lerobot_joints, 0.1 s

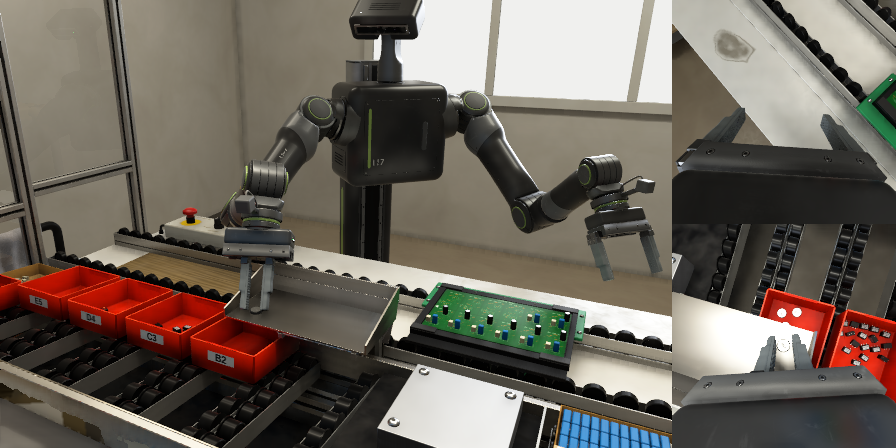R joints 41 43 79 29 -93 -157, 666 -498 121, 48 -21 -85, -40 -91 0, 22. L joints 46 13 83 10 -93 9, 720 235 101, 57 0 -82, 0 -100 0, 110. Torso joints 613. Camera 1460 -620 526, -90 30 -32, 31 95 0
{"right_j1.pos": 40.8, "right_j2.pos": 43.3, "right_j3.pos": 79.3, "right_j4.pos": 28.6, "right_j5.pos": -92.8, "right_j6.pos": -157.5, "right_grip.pos": 20, "left_j1.pos": 46.3, "left_j2.pos": 12.6, "left_j3.pos": 83.2, "left_j4.pos": 10.0, "left_j5.pos": -93.2, "left_j6.pos": 9.4, "left_grip.pos": 100, "t1.pos": 612.9}

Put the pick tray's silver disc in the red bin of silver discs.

{"right_j1.pos": 40.8, "right_j2.pos": 43.1, "right_j3.pos": 79.1, "right_j4.pos": 28.5, "right_j5.pos": -92.6, "right_j6.pos": -157.6, "right_grip.pos": 13, "left_j1.pos": 46.3, "left_j2.pos": 12.6, "left_j3.pos": 83.2, "left_j4.pos": 10.0, "left_j5.pos": -93.2, "left_j6.pos": 9.4, "left_grip.pos": 100, "t1.pos": 612.9}
